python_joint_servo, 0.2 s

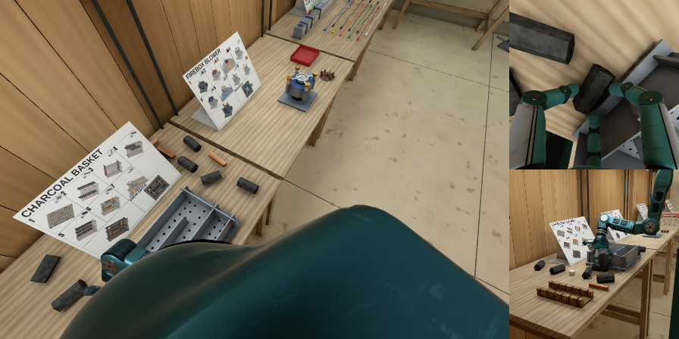R joints -25 3 98 40 -97 99, 343 198 53, 0 0 -100, 38 -92 0, 56, tips 0 -36 152, 31 18 152, -32 18 152. Torso joints 830. Base. Camera 80 -46 850, 38 -35 -86, -67 -74 0
arm.servo_j([-0.433, 0.058, 1.715, 0.700, -1.696, 1.731])
arm.gripper.move(0.056)
arm.move_thumb(0.000, -0.036, 0.152)
arm.move_index(0.031, 0.018, 0.152)
arm.move_middle(-0.032, 0.018, 0.152)
torso.move(0.830)
base.move(0.000, 0.000, 0.000)

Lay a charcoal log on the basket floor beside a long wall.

arm.servo_j([-0.436, 0.056, 1.715, 0.700, -1.692, 1.731])
arm.move_thumb(0.000, -0.037, 0.152)
